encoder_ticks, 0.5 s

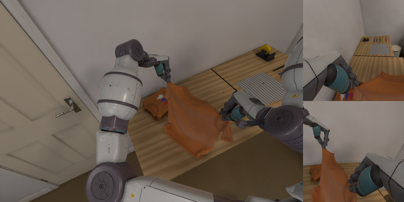R joints 147 2 -94 133 80 -102 162, 429 174 1206, 30 22 -93, 87 -47 16, 0, tips 20 48 154, 31 63 155, 6 59 152. L joints 103 61 -61 92 109 -79 -12, 714 311 1207, -20 -17 -97, -67 74 1, 0, tips 17 -61 149, 30 -56 153, 8 -67 158. Torso joints 480. Base. Camera 168 459 1734, 64 -6 -77, -28 -95 -16
3719,2074,982,3563,2953,885,3892,0,20,48,154,31,63,155,6,59,152,3225,2745,1358,3097,3291,1144,1914,0,17,-61,149,30,-56,153,8,-67,158,480,0,0,2048

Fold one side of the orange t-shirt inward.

3663,2141,916,3594,2941,903,3917,0,26,88,135,28,36,142,7,51,149,3215,2687,1303,3105,3213,1196,1961,0,26,-87,136,28,-37,142,7,-49,148,479,0,0,2048
